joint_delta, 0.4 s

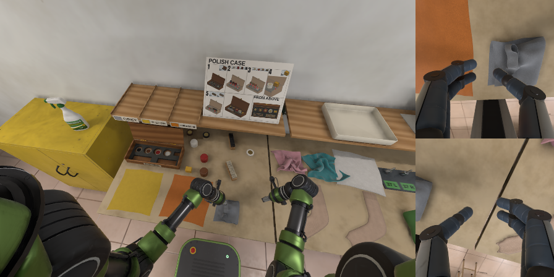R joints 20 -7 101 31 -111 42, 421 -276 942, 26 0 -97, 48 -87 13, 37, tips 0 -28 145, 12 27 146, -12 27 147. L joints -29 -11 98 36 -70 99, 366 7 899, 13 2 -99, -17 -98 -4, 26, tips 0 22 145, 12 -21 147, -12 -21 146. Torso joints 814. Base. Camera 105 10 1811, 59 9 -80, 14 -99 0

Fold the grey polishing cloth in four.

R500500500500500500501t500499500i500500500m500500500 L381575384487610662501t500500500i500500500m500500500 B500500500
